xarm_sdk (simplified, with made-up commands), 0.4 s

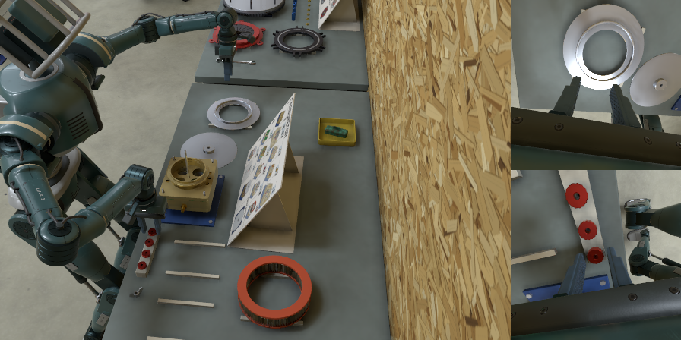R 333 -189 865, 0 0 -100, -100 -1 0, 32. L 456 472 972, 0 -18 -98, 2 -98 18, 43. Base. Camera 769 -1126 2019, -10 72 -68, 99 12 -1
right.set_servo_cartesian([332.6, -188.7, 864.6, 179.9, 0.2, -89.2])
right.set_gripper_position(249)
left.set_servo_cartesian([456.2, 471.8, 972.4, 169.9, 0.0, 1.2])
left.set_gripper_position(335)
base.move(0.0, 0.0, 0.0)

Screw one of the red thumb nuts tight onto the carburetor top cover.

right.set_servo_cartesian([332.8, -188.9, 855.0, 179.9, 0.2, -89.2])
left.set_servo_cartesian([456.5, 471.7, 972.2, 169.9, 0.0, 1.2])
base.move(0.0, 0.1, 0.0)
